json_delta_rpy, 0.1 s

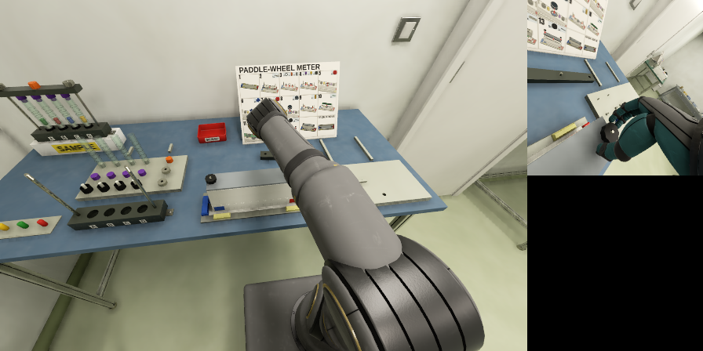R 392 8 138, -1 1 -100, 31 -95 -1, 36, tips 13 15 105, 20 64 105, 5 63 105. Base. Head -7 47. Camera 18 150 529, 68 -8 -73, -12 -99 0

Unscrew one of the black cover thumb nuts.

{"arm": {"position": {"x": 0.2, "y": -0.4, "z": 0.2}, "rotation": {"roll": 0.0, "pitch": 0.0, "yaw": -6.2}, "grip": 0.32, "thumb": {"thumb_x": 0.0, "thumb_y": 1.5, "thumb_z": 0.0}, "index": {"index_x": 0.0, "index_y": -1.5, "index_z": 0.0}, "middle": {"middle_x": 0.0, "middle_y": -1.5, "middle_z": 0.0}}}
